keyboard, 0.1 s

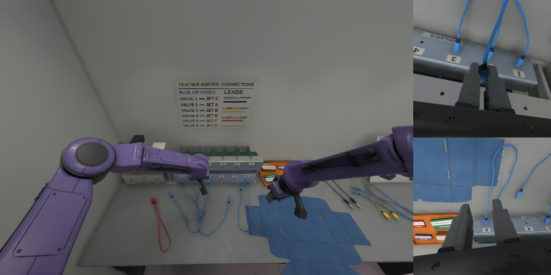R 275 543 290, -3 99 17, -98 0 -18, 30. L -40 619 439, -3 93 37, -100 0 -9, 12. Base. Head 0 38. Camera 786, 0 62 79, 100 0 0

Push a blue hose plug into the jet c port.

L> d11 r1 w5 e1 x12
